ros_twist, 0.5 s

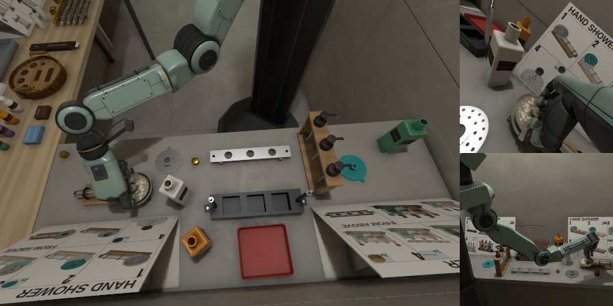R 739 -75 844, -1 0 -100, 68 73 0, 19, tips 22 30 128, 23 83 130, 8 52 90, -14 48 80. Base. Camera 676 273 1468, -30 -24 -92, -57 82 -3

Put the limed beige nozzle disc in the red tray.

twist: {linear: {x: 0.000, y: 0.000, z: -0.002}, angular: {x: 0.00, y: 0.00, z: 0.00}}
gripper: {position: 0.012}
thumb: {thumb_x: 0.000, thumb_y: 0.008, thumb_z: 0.000}
index: {index_x: 0.000, index_y: -0.010, index_z: 0.000}
middle: {middle_x: 0.000, middle_y: 0.000, middle_z: 0.000}
ring: {ring_x: 0.000, ring_y: 0.000, ring_z: 0.000}
cmd_vel: {linear: {x: 0.000, y: 0.000}, angular: {z: 0.000}}
